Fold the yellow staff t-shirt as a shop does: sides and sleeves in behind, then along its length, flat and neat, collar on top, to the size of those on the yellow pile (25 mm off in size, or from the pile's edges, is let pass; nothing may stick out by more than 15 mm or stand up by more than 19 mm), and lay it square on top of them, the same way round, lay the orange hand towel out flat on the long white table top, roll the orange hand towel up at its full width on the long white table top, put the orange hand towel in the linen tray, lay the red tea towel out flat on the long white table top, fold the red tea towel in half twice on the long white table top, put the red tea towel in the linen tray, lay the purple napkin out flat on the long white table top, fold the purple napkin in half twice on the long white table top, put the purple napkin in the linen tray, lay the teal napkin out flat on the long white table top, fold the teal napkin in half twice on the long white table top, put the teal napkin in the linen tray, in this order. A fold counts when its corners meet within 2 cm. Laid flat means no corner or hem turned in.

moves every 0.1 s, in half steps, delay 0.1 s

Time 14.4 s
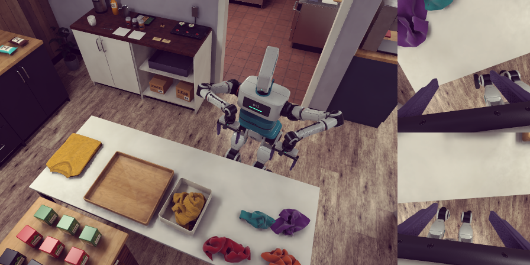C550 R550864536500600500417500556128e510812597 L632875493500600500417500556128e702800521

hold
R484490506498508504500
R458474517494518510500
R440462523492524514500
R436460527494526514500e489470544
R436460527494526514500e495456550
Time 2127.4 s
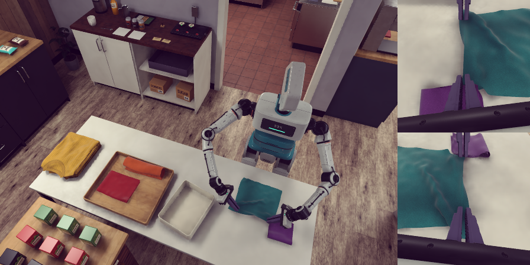C550 R565930439556576467450500413008e516845527 L612928420445582515527500596007e702869461

R500470498 L504474500
R500472500498496502509 L502470502500500500512
R502480498492488502500e498488498 L504480506500502498500
R504486494486480502519 L506490510500502498524
R506490492482476504500 L508496512498502498500
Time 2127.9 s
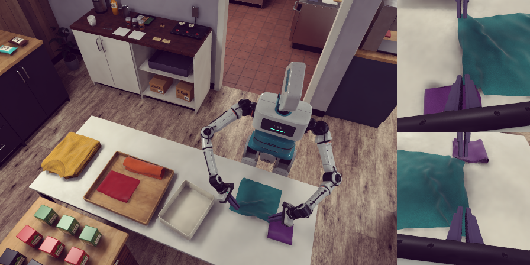C550 R565923438557576468456495411022e515842527 L613923421447583515528500596007e704867461

R506490492480474504509 L508496512498504498528
R504490494480474504500 L508496512500504496500
R504492494480474504509 L508496512500504496511
R506490492480476504500 L508496512
R506490492480476504510 L508494512500502498512
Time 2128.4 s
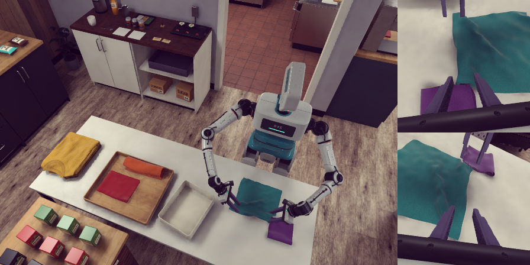C550 R566920436562572468479476405045e516845527 L616921424449585516531501595053e707867461

R506490494480474506500 L508494512500504496500
R504492494480474506509 L508496512500504496511
R504492492480476504500 L508496512500504498500e512492498
R504492494482478504500e508502490 L508496512500502498500
R502494496490486502500e506498492
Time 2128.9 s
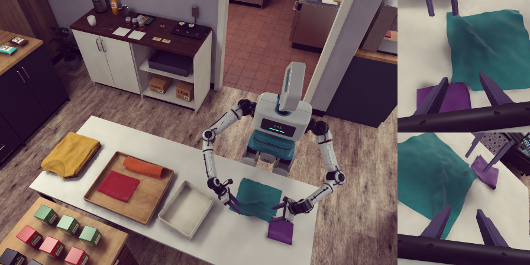C550 R568918434566569470503458409064e518847525 L618920427452586517534500594076e709865461

Re502498496
L500502502500502500500
hold
hold
R500508510510510502503 L498504502
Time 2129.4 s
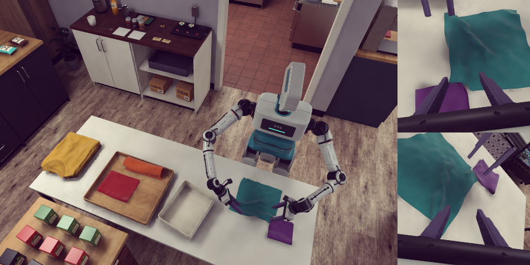C550 R568917434566569471507456411064e519847525 L618920428452586517534500594076e710865461

R498514520520520502505 L494508502500500502500
R498514524524524502500 L494510504
R500514524524526502508 L494508504498500502500
R500514524524526502500 L494508504
R498514526524524502500 L494508504500500502500
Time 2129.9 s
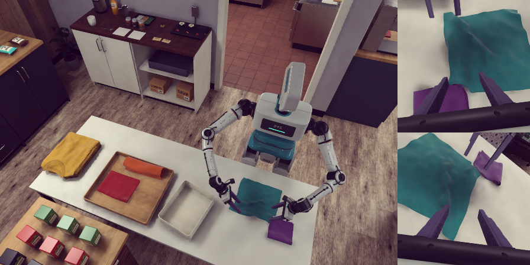C550 R568921439560575472489473404072e515843528 L617922429451586516534502594076e709867462

R498516526526524500500 L494508506
R498514524524524500505e498478496 L494508506500498502500
R500514524524524502500e498476494 L494510504
R500514524524522502500 L494510504498500504500
R500518516516512502500 L496514502
